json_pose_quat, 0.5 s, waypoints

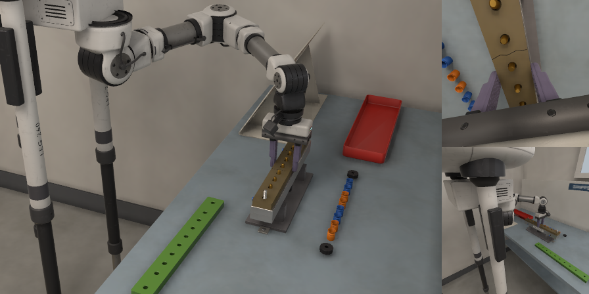R 676 72 102, 1 1 -100, -100 2 -1, 45. Base. Camera 919 -1130 797, -28 83 -47, 94 34 3
{"arm": {"position": [0.676, 0.072, 0.102], "rotation": [0.005, -0.699, 0.715, -0.001], "gripper": 0.045}, "base": [0.000, 0.000, 0.000]}

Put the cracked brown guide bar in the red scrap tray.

{"arm": {"position": [0.681, 0.116, 0.162], "rotation": [0.005, -0.700, 0.715, -0.001], "gripper": 0.035}, "base": [0.000, -0.001, -0.004]}
